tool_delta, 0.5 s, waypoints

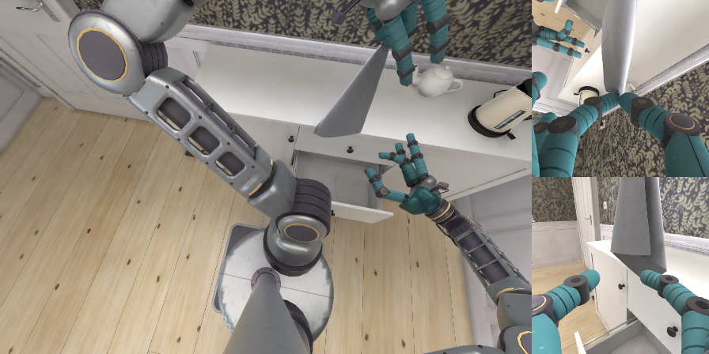R 434 749 347, -72 -3 69, 69 1 72, 65, tips 0 -48 232, 37 163 207, 0 45 235, -37 163 207. L 299 363 528, 45 86 24, -48 0 88, 0, tips 0 13 232, 37 -124 232, 0 -14 236, -37 -124 232. Camera 1739, 0 93 37, 100 0 0

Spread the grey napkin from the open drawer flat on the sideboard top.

R498497515500506500501t500500500i500501499m500500500r500501499 L500502500520500534501t500487495m500521491
